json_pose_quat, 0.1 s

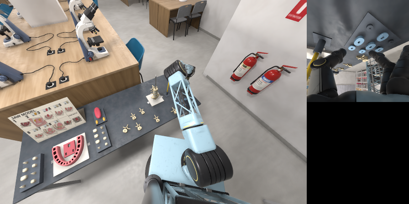R 753 35 77, -48 18 -86, -38 -93 2, 67, tips 0 -47 176, 30 125 157, 0 44 178, -30 124 157. Camera 9 215 998, 54 9 -84, 16 -99 0
{"arm": {"position": [0.753, 0.035, 0.077], "rotation": [0.040, -0.945, 0.189, 0.264], "gripper": 0.067, "thumb": [0.000, -0.047, 0.176], "index": [0.030, 0.125, 0.157], "middle": [0.000, 0.044, 0.178], "ring": [-0.030, 0.124, 0.157]}}

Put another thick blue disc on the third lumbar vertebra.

{"arm": {"position": [0.750, 0.033, 0.073], "rotation": [0.039, -0.943, 0.194, 0.267], "gripper": 0.068}}
